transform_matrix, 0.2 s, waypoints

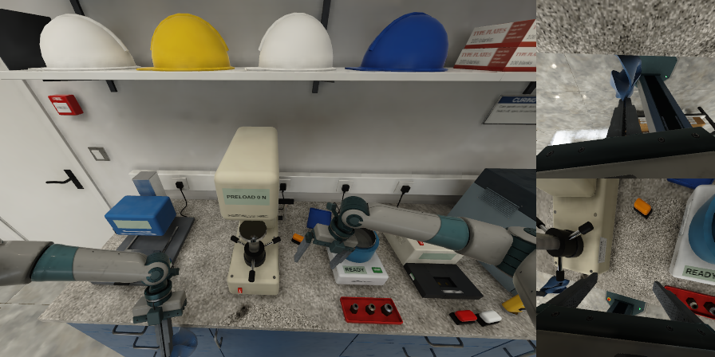R 511 -155 1051, 1 27 -96, 0 -96 -27, 128. L 288 312 929, -49 -9 -87, 18 -98 0, 3. Camera 145 3 1658, 83 2 -56, 3 -100 0
right matrix: 1.000 0.003 0.007 0.511 0.001 -0.962 0.275 -0.155 0.008 -0.275 -0.962 1.051; gripper: 0.128
left matrix: 0.854 0.180 -0.488 0.288 0.157 -0.984 -0.087 0.312 -0.495 -0.003 -0.869 0.929; gripper: 0.003

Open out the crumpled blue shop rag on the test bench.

right matrix: 1.000 0.001 0.001 0.447 0.000 -0.892 0.453 -0.123 0.002 -0.453 -0.892 1.027
left matrix: 0.854 0.180 -0.488 0.288 0.158 -0.984 -0.086 0.312 -0.495 -0.004 -0.869 0.929; gripper: 0.001
